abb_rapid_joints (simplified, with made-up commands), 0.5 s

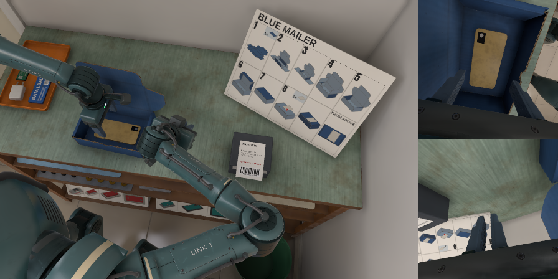R joints 74 44 -94 120 32 -79 86, 492 -147 129, 64 -3 -77, 4 100 -1, 10. L joints 93 27 -111 104 -92 70 -2, 418 85 93, 0 0 -100, -98 -20 0, 78. Torso joints 420. Base. Camera 146 -380 984, 36 17 -92, 44 -90 1
T_ROB_R: MoveAbsJ [74.2,43.5,-93.7,120.4,32.4,-79.2,86.4], v10, fine, tool0;
T_ROB_R: g_MoveTo 10.0;
T_ROB_L: MoveAbsJ [93.3,27.3,-111.4,104.1,-91.9,69.9,-2.1], v10, fine, tool0;
T_ROB_L: g_MoveTo 77.6;
Set_torso [419.9];
Set_base [0.0,0.0,0.0];

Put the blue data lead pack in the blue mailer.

T_ROB_R: MoveAbsJ [73.9,43.4,-93.9,120.1,31.9,-78.9,86.5], v10, fine, tool0;
T_ROB_L: MoveAbsJ [96.5,37.9,-112.5,113.5,-92.6,71.0,-15.2], v150, fine, tool0;
T_ROB_L: g_MoveTo 72.5;
Set_torso [423.3];
Set_base [-0.1,0.0,0.0];
